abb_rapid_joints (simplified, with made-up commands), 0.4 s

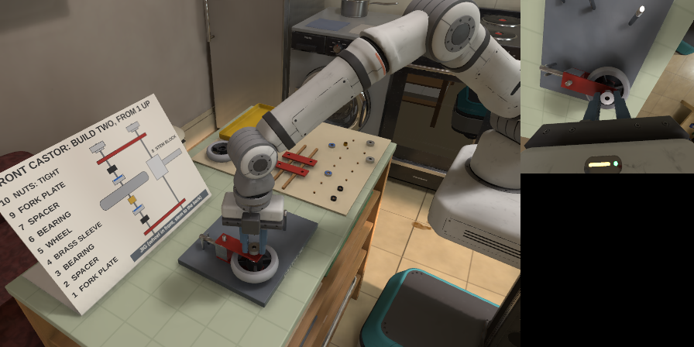R joints -58 50 73 0 57 118, 413 559 886, 0 0 -100, -87 -50 0, 23. Torso joints 480. Camera 87 975 1453, 48 -65 -59, -81 -59 -1
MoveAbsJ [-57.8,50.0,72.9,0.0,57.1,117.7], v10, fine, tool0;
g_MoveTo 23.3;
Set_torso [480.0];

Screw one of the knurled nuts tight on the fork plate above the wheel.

MoveAbsJ [-57.8,50.0,73.0,0.0,57.1,163.5], v10, fine, tool0;
g_MoveTo 14.7;
